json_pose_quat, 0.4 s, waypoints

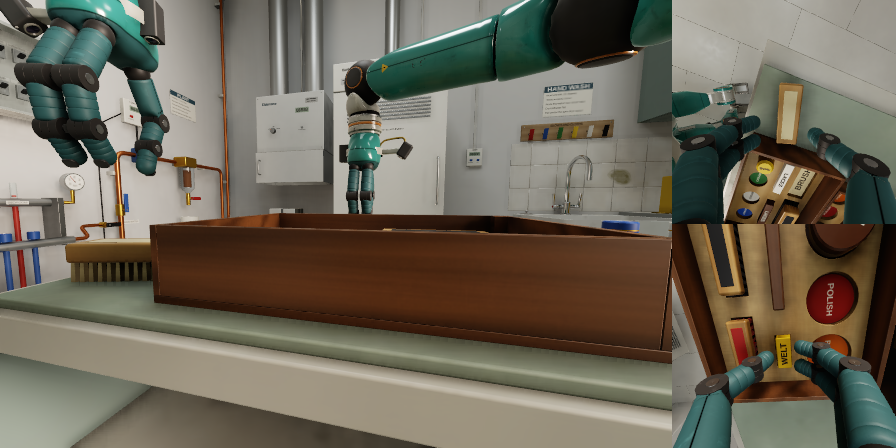R 645 -131 915, 2 -1 -100, -90 43 -2, 22, tips 0 -20 146, 12 19 147, -12 19 146. L 453 151 988, 0 0 -100, 100 -7 0, 52, tips 0 35 146, 12 -34 147, -12 -34 147. Base. Camera 183 -13 944, 99 -14 -9, -14 -99 0
{"right": {"position": [0.645, -0.131, 0.915], "rotation": [0.006, -0.533, 0.846, -0.010], "gripper": 0.022, "thumb": [0.000, -0.020, 0.146], "index": [0.012, 0.019, 0.147], "middle": [-0.012, 0.019, 0.146]}, "left": {"position": [0.453, 0.151, 0.988], "rotation": [0.001, -0.732, -0.681, 0.002], "gripper": 0.052, "thumb": [0.000, 0.035, 0.146], "index": [0.012, -0.034, 0.147], "middle": [-0.012, -0.034, 0.147]}, "base": [0.000, 0.000, 0.000]}

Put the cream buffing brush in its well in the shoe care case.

{"right": {"position": [0.643, -0.154, 0.966], "rotation": [0.004, -0.540, 0.842, -0.008], "gripper": 0.041, "thumb": [0.000, -0.032, 0.146], "index": [0.012, 0.031, 0.147], "middle": [-0.012, 0.031, 0.147]}, "left": {"position": [0.452, 0.152, 0.988]}}
